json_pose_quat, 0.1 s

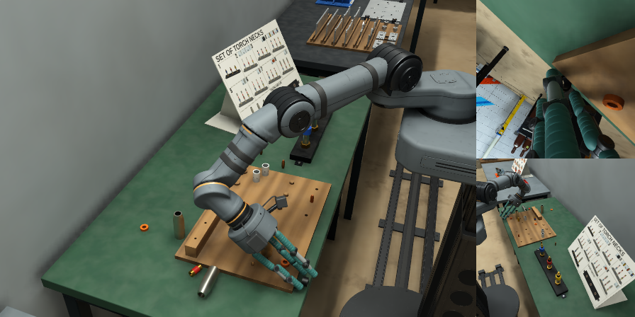R 295 407 31, -73 -6 -68, 68 -1 -73, 35. Base. Camera 165 1161 892, 29 -76 -58, -93 -36 0
{"arm": {"position": [0.295, 0.407, 0.031], "rotation": [0.261, -0.641, -0.655, 0.302], "gripper": 0.035}, "base": [0.000, 0.000, 0.000]}

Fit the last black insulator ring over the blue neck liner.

{"arm": {"position": [0.292, 0.407, 0.026], "rotation": [0.261, -0.642, -0.655, 0.301]}}
